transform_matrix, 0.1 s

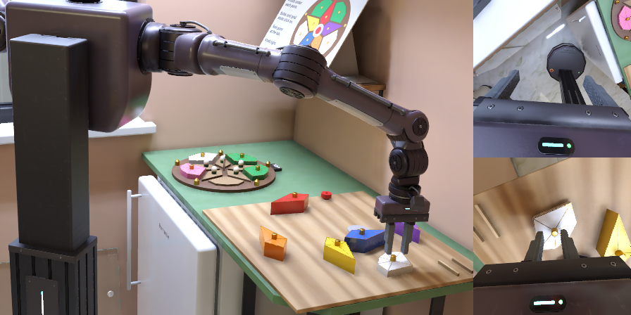R 98 -743 57, 0 0 -100, -44 90 1, 28. L 358 216 415, 0 0 -100, 0 -100 0, 110. Base. Camera -1447 -763 755, 92 24 -32, 27 -96 5
right matrix: -0.897 -0.441 -0.003 0.098 -0.441 0.897 0.004 -0.743 0.001 0.005 -1.000 0.057; gripper: 0.028
left matrix: 1.000 0.000 -0.002 0.358 0.000 -1.000 0.000 0.216 -0.002 0.000 -1.000 0.415; gripper: 0.110
base: 0.000 0.000 0.000

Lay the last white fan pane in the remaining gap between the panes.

right matrix: -0.897 -0.441 -0.003 0.098 -0.441 0.897 0.005 -0.742 0.001 0.006 -1.000 0.056
left matrix: 1.000 0.000 -0.001 0.358 0.000 -1.000 -0.001 0.216 -0.001 0.001 -1.000 0.415
